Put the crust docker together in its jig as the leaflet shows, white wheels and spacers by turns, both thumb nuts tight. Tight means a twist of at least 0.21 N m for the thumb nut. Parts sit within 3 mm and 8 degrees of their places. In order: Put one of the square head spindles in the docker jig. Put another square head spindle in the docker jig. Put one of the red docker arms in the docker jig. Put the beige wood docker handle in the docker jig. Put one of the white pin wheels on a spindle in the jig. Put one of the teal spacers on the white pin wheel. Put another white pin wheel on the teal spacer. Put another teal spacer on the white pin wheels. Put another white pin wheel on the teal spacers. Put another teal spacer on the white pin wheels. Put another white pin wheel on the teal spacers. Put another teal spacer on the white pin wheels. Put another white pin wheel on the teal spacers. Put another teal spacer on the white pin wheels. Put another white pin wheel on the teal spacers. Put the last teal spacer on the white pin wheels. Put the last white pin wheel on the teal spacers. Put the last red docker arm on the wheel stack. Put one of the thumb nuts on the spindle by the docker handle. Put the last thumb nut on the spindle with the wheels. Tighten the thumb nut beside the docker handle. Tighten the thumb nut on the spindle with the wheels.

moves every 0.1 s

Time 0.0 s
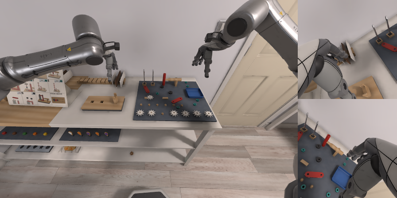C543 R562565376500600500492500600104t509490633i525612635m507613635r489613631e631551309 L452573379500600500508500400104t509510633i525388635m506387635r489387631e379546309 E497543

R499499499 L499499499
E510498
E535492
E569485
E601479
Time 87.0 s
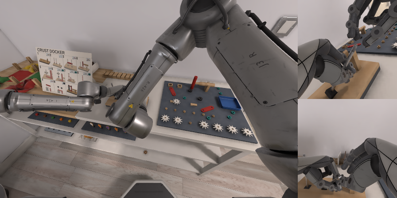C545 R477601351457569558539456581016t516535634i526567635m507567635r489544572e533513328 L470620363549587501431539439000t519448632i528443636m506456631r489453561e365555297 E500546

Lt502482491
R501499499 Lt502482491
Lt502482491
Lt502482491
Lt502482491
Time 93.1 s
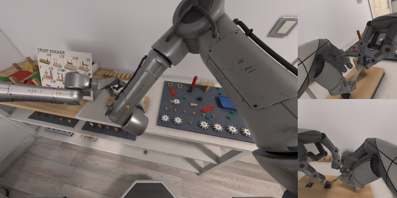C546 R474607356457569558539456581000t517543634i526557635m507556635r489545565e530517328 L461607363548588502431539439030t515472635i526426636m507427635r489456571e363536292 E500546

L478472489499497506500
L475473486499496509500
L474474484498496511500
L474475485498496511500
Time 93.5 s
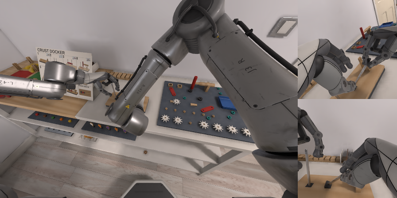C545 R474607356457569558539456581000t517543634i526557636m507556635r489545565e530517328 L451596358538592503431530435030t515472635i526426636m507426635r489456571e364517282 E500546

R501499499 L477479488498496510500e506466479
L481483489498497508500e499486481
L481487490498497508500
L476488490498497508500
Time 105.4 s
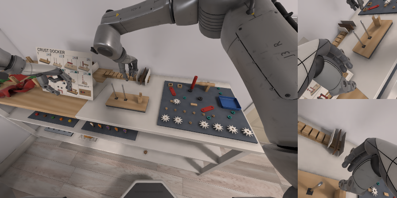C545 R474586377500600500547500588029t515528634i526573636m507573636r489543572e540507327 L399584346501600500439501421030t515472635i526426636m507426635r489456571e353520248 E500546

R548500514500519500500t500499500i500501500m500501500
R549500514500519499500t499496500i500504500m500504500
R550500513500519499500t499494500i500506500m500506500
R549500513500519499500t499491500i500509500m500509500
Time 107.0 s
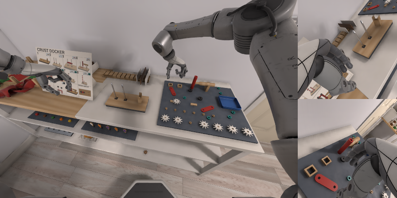C546 R541601398500600499598500518069t512508634i526593636m507593636r489543572e570519333 L399584345501600500439501421030t515472635i526426636m507426635r489456571e352521247 E500546

R508537501501500500500
R502531499
R501525500
R501517500
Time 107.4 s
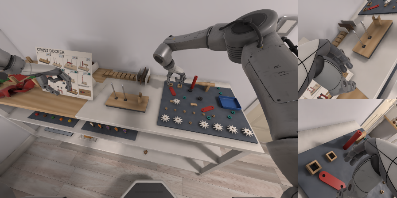C545 R542614399500600500598500517069t512508634i526593636m507593636r489543572e570527335 L399584345501600500439501421030t515472635i526426636m507426635r489456571e352521247 E500546

R501511499
hold
R501501498
R501499499
hold
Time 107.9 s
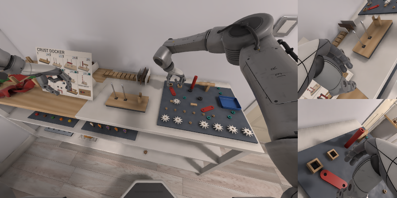C545 R542616399500600500598500518069t512508634i526593636m507593636r489543572e570529336 L399584345501600500439501421030t515472635i526426636m507426635r489456571e352521247 E500546

hold
Rt500498500i499503500m499495498
Rt499492501i496509501m498479489
Rt498486500i494513500m499459468
Rt497485498i493512499m500461452
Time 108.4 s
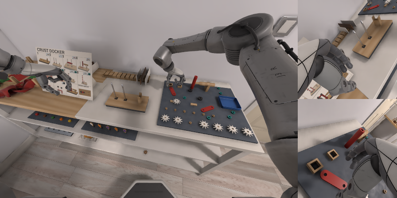C545 R542616399500600500598500518070t510501635i522603636m505570623r489543572e570529336 L399584345501600500439500421030t515472635i526426636m507426635r489456571e352521247 E500546

Rt498489498i494510498m502477458
hold
Rm500499492
hold
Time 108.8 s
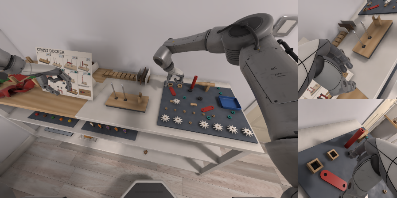C545 R542616399500600500598500518074t509490633i517613634m506547581r489543572e570528336 L399584345501600500439500421030t515472635i526426636m507426635r489456571e352521247 E500546

Rm500500499
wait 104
R501500499t501505501i500495502
R501502499t500506501i500492502m500500499r500500499
R501505499t500507502i500490503m500500497r500500497
R501508499t500502500i499502500m501500500r500500499
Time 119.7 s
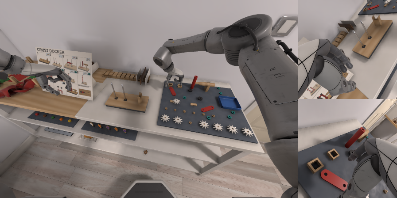C545 R542617399500600500598500518064t509495634i517602637m507547579r489543571e570529336 L399584345501600500439501421030t515472635i526426636m507426635r489456571e352521247 E500546

R501511499t501504499i500503498m500500501r500500501
R501513499t501506499i500499498
R501515499t501508499i500493499
R501515499t502510498
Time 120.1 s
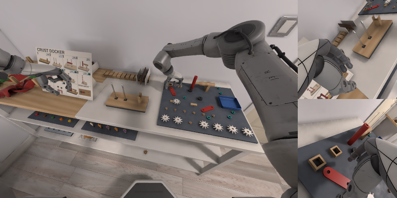C545 R542622399500600500598500518056t511502634i516600636m507547580r489543572e569533337 L399584345501600500439500421030t515472635i526426636m507426635r489456571e352521247 E500546

R501513499t502510495i500494499
R501511499t502510492i500493497
R501508499t502508492i500490493
R501506499i500490491
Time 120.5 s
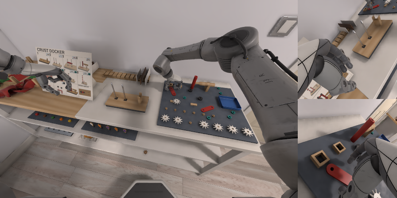C546 R542628399500600500598500518038t513515626i516590632m507547580r489543572e568536337 L399584345501600500439500421030t515472635i526426636m507426635r489456571e352521247 E500546

R501504499t501505496i500490491
R501503499t501502498i501491495
Ri500497497
Rt500500499i500497499
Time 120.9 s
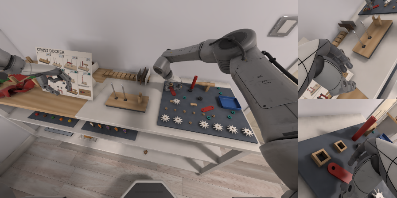C546 R542629399500600500598500518029t514519622i517579624m507547580r489543572e568537337 L399584345501600500439501421030t515472635i526426636m507426635r489456571e352521247 E500546

Rt500501500
Rt500503500
Rt501505500
hold
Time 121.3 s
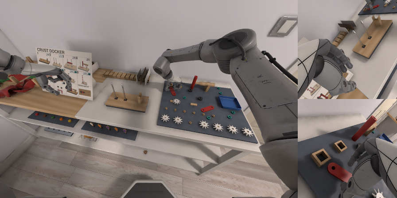C545 R542629399500600500598500518026t515521622i517578623m507547580r489543572e568537337 L399584345501600500439501421030t515472635i526426636m507426635r489456571e352521247 E500546

Rt500499500
R501500499t500502500i501496500m500500499r500500499
R501501499t500501500i500500501m500499500r500500499
R501503498t500503500i500498500m500500499
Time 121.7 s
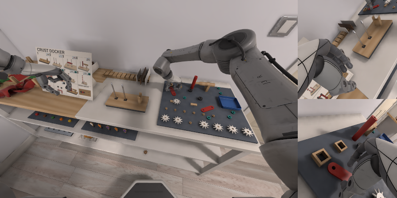C545 R542630399500600500598500518022t515523622i517576623m507547580r489543571e568538337 L399584345501600500439501421030t515472635i526426636m507426635r489456571e352521247 E500546

R502505498t500501500i499502500m500500501r500500501
R502505498i500501500r500500501
R502505499
R501503499
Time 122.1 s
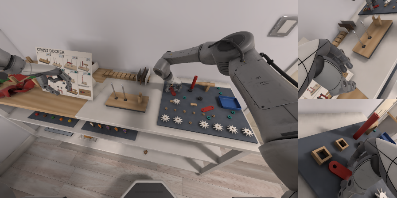C545 R543632399500600500598500518022t515524622i517577623m507547581r489543572e568539338 L399584345501600500439501421030t515472635i526426636m507426635r489456571e352521247 E500546

R501502499
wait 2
Rt500502500i500499501
Rt501505500i501496501
hold
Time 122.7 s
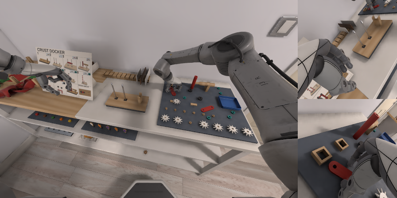C545 R543632399501600500598499517020t516526622i517576623m507547581r489543572e568539338 L399584346501600500439501421030t515472635i526426636m507426635r489456571e352521248 E500546

Rt501505500i501495500
Rt501505500i500495500
Rt501505500
Rt501505500i500496501
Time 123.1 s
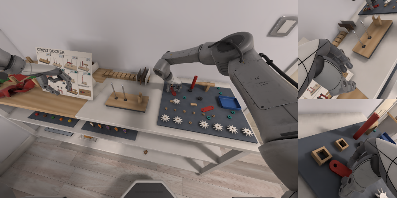C545 R543632399501600500598499517011t517532622i518571623m507547581r489543572e568539338 L399584346501600500439501421030t515472635i526426636m507426635r489456571e352521248 E500546

Rt500501500i500499500
Rt500503499i500496499m500500498r500500498
Rt500504498i501496498m500500496r500500497
Rt500505499i501495499r500500497
Rt500505499m500500497r500500497
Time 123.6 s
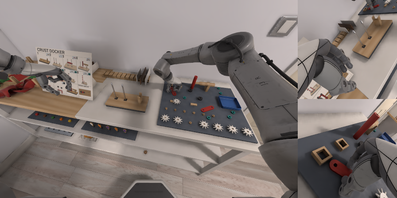C545 R543632399500600500598500518010t517533622i518571623m507547577r489543569e568539338 L399584346501600500439501421030t515472635i526426636m507426635r489456571e352521248 E500546

Rt500504499m500500497r500500497
Rt500504499m500500497
R501500499t500504499m500500497r500501498
R501499499
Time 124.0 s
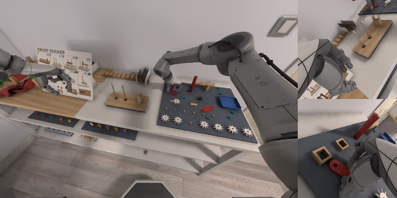C545 R543632399500600500598500518010t517533622i518571623m507547573r489544566e568539338 L399584346501600500439501421030t515472635i526426636m507426635r489456571e352521248 E500546

R501498499
R501496498
R501495498
R501493499t500506498i500495498r500501499
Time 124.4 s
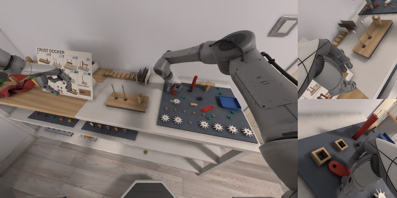C546 R543631399500600500598500518010t517533622i518570623m507547573r489545565e568538337 L399584345501600500439500421030t515472635i526426636m507426635r489456571e352521247 E500546

R501492499t501507498i501494498m500501498r500501498
R501491499
R501491499t500508498i501492497m500501497r500501497
R501491499
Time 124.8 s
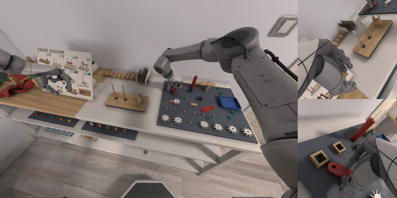C546 R543627399500600500598500518010t517533622i518570623m507548570r489546562e569536337 L399584345501600500439501421030t515472635i526426636m507426635r489456571e352521247 E500546

R500492499
R500494499t500508498m500500498r500500499e495497500
hold
R501498499
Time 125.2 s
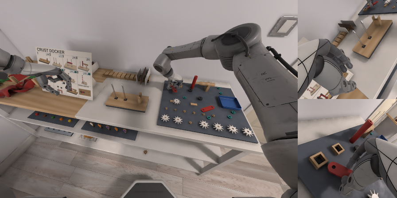C545 R543625399500600500598500518010t517533623i518570623m507548568r489546561e568534337 L399584345501600500439500421030t515472635i526426636m507426635r489456571e352521247 E500546

Rt500508497
hold
hold
R500496499t500508497r500501499
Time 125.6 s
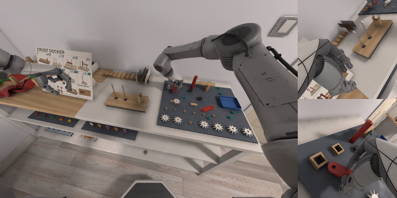C546 R543625399500600500598500518010t517533622i518570623m507548568r489546561e568534337 L399584345501600500439500421030t515472635i526426636m507426635r489456571e352521247 E500546

R500493498t500508497
R499487498t500508498
R498483498t500508498
R497476498t500508498
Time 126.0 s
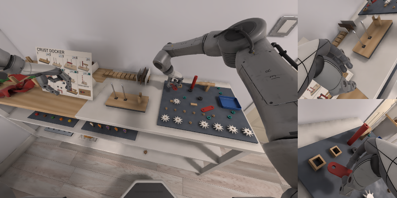C546 R542620398500600500598500518010t517533623i518570623m507548568r489547560e569531336 L399584345501600500439500421030t515472635i526426636m507426635r489456571e352521247 E500546

R497471497t500508497
R495466496t500508497
R493462495t500508497
R487459495t500508497
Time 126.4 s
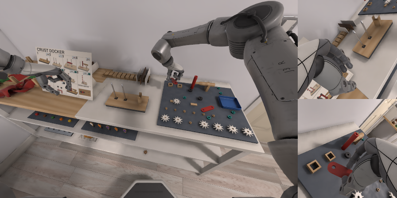C546 R539605397500600500598500518010t517533622i518570623m507548568r489547560e569523334 L399584345501600500439500421030t515472635i526426636m507426635r489456571e352521247 E500546

R481460494t500508497
R475464492500499500500t500508497
R473471491500496500500t500508498
R476480492501491501500t500508498
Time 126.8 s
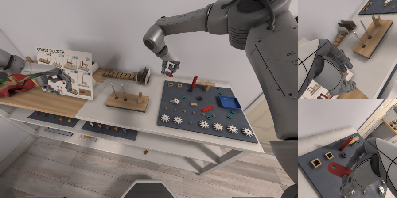C545 R528592394500600501598500522010t517533623i518570623m507548568r489547560e564515332 L399584345501600500439500421030t515472635i526426636m507426635r489456571e353521247 E500546

R479487492501487502500t500508498
R478490492502485502500t500508497
R475492492502484502500t500508497
R471494491502484502500t500508497
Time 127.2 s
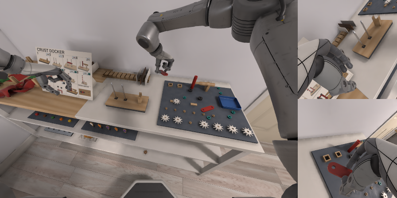C545 R518588391497600503590501543010t517533622i518570623m507548568r489547560e563510330 L399584345501600500439500421030t515472635i526426636m507426635r489456571e352521248 E500546

R467495490502484503500t500508497
R464497490502485502500t500508497
R462498490502485502500t500508498
R462498489502484503500t500508498e483496499
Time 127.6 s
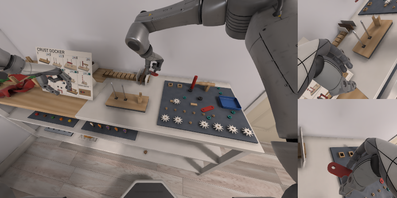C545 R502587388494600504579502562010t517533623i518570623m507548568r489547560e558508329 L399584346501600500439500421030t515472635i526426636m507426635r489456571e353521248 E500546

R463498489502484503500t500508498
R463498489502484503500t500508497
R462498489502484502500t500508497
R462498489502484502500t500508497
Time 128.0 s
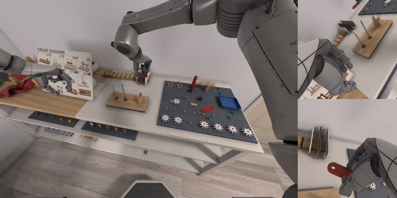C545 R486587383490599505562502578010t517533623i518570623m507548568r489547560e552507329 L399584346501600500439500421030t515472635i526426636m507426635r489456571e352521248 E500546

R462499489502485503500t500508497
R463499489502485503500t500508497
R463499489503484503500t500508498
R464498489503484503500t500508498
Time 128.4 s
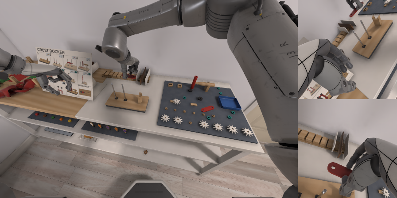C545 R469587379485599505543502590010t517533623i518570623m507548568r489547560e546508328 L399584346501600500439500421030t515472635i526426636m507426635r489456571e353521248 E500546

R466498490502485502500t500508498
R470498492502487502500t500508497
R474499493502489502500t499508497
R482500494501491502500t499508497
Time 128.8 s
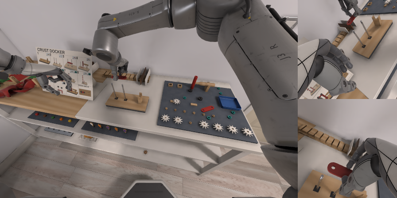C545 R457587376483598505526500597010t517533623i518570623m507548568r489547560e540509328 L399584346501600500439500421030t515472635i526426636m507426635r489456571e353520248 E500546

R488502495501493502500t499508497
R493507497t499508497
R496510498t499508497
R499509499t499508498
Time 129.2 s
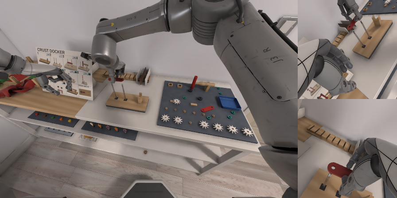C545 R453590375482598504521500598010t517533622i518570623m507548568r489547560e538511328 L399584346501600500439500421030t515472635i526426636m507426635r489456571e353520248 E500546

R501506499t499508498
Rt499508498
Rt499508497
R501499499t499508497
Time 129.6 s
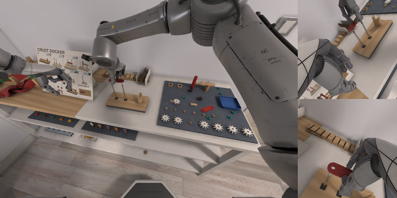C545 R453591375481598504521500598010t517533623i518570623m507548568r489547560e538512329 L399584346501600500439500421030t515472635i526426636m507426635r489456571e353520248 E500546

Rt499508497
Rt499508497
Rt499508497
R501500498500500501500t499508497
R501501498t499508497
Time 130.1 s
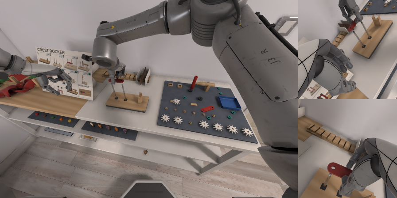C545 R453592375481598504521500598010t517533623i518570623m507548568r489547560e538512329 L399584346501600500439501421030t515472635i526426636m507426635r489456571e353521248 E500546

R502502499501499502500t499508497
R502503499502499502500t499508497
R502503498502500503500t499508498
R501503498501500503500t499508498
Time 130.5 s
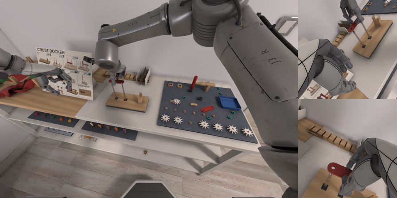C545 R453593375479598506520499598010t517533622i518570623m507548568r489547560e539512329 L399584346501600500439500421030t515472635i526426636m507426635r489456571e353521248 E500546

R501502498501499503500t499508498
R501502498501499502500t499508497
R502502499501500502500t499508497
R501501499501500501500t499508497
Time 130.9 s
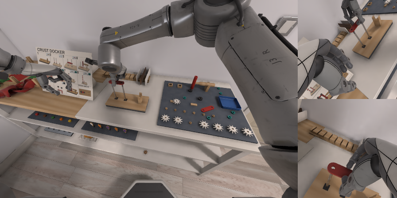C545 R453595375475597507520498598010t517533623i518570623m507548568r489547560e541513330 L399584346501600500439501421030t515472635i526426636m507426635r489456571e353521248 E500546

R501500499t499508497
Rt499508497
Rt499508497
Rt499508497
Rt499508497
Rt499508498
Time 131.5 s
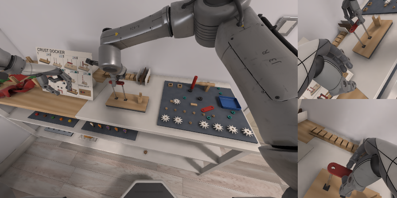C545 R453595375475596507520498598010t517533622i518570623m507548568r489547560e541513330 L399584346501600500439501421030t515472635i526426636m507426635r489456571e353521248 E500546

R502499498t499508498
Rt499508498
R502499498t499508497
Rt499508497
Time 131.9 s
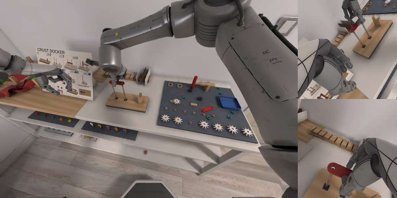C545 R454595374475596507520498598010t517533623i518570623m507548568r489547560e541513330 L399584346501600500439501421030t515472635i526426636m507426635r489456571e353521248 E500546

R501500499t499508497
R501501499t499508497
R501502499t499508497
R501502498t499508497
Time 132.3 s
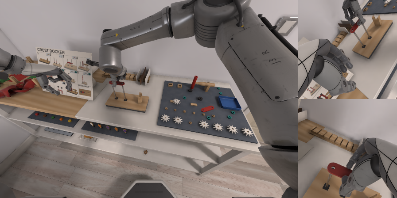C545 R454596374475596507520498598010t517533623i518570623m507548568r489547560e541513330 L399584346501600500439501421030t515472635i526426636m507426635r489456571e353521248 E500546

R501502498t499508497
R501502499t499508497
R501501499t499508498
Rt499508498i502492497
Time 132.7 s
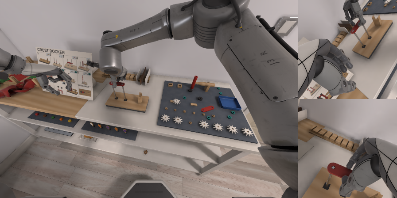C545 R454597374475596507520498598010t517533622i518570623m507548568r489547560e541514330 L399584346501600500439500421030t515472635i526426636m507426635r489456571e353521248 E500546

Rt499508498
Rt499508497
Rt499508497i501492497
R501500499t499508497
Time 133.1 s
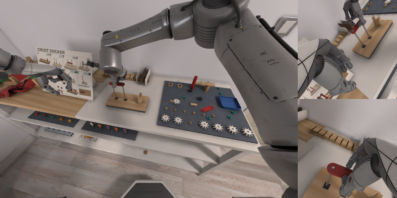C545 R454597374475596507520498598010t517533623i519570623m507548568r489547560e541514330 L399584346501600500439501421030t515472635i526426636m507426635r489456571e353521248 E500546

R501502499t499508497
R501504499t499508497
R501504499t499508497
R501505499t499508497
